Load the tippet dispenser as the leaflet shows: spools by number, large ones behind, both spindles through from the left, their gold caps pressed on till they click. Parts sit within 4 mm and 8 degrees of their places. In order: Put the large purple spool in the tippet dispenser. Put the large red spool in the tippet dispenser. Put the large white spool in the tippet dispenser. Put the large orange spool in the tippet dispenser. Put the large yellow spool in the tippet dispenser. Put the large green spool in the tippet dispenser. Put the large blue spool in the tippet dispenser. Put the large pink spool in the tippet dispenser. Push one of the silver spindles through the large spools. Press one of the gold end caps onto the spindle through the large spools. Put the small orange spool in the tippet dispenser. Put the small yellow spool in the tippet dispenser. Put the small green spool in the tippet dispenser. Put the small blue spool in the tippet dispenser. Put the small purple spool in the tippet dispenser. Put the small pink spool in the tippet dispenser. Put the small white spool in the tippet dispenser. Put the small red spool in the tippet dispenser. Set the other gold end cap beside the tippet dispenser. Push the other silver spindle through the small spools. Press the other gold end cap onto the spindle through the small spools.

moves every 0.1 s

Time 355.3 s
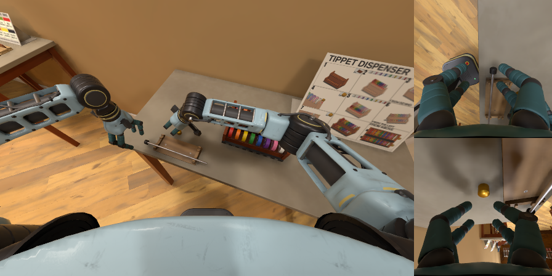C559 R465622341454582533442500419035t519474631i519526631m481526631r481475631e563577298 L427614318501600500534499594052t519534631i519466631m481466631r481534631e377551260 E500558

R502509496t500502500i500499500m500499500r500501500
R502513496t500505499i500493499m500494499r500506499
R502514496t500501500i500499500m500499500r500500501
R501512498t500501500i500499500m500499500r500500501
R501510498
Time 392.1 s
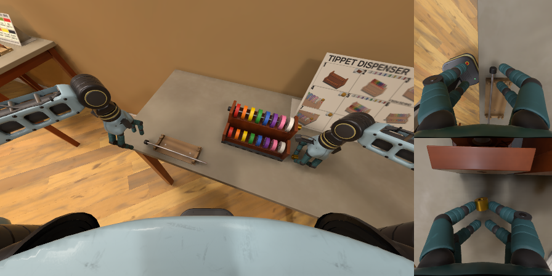C559 R596632305496600502532500595018t519482630i519516630m481511628r481489629e627551238 L427614319501600500534499594054t519535631i519465631m481465631r481535631e376551261 E500558

Lt500521502i500479502m500479502r500521502
Lt500524501i500472500m500473500r500528500
Lt500521498i500476498m500476498r500524498
Lt500513498
Lm500493498
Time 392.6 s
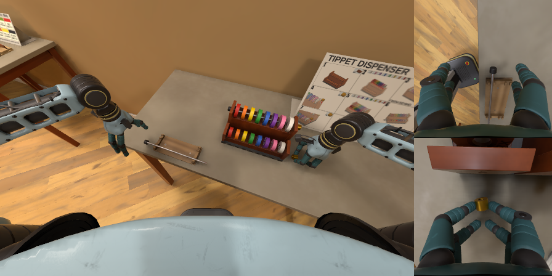C559 R596632305496600502532500595018t519482630i519516630m481511628r481489629e627551238 L427614319501600500534499594112t519565631i519435632m481435632r481565631e376551261 E500558

hold
Lr500501500
L504500499t500488500i500511500m500511500r500489500
L511500499t500492503i500512504m500512504r500487504
L520501499t500498500i500503500m500504500r500496500
L528502499t500492499i500508499m500509499r500491499
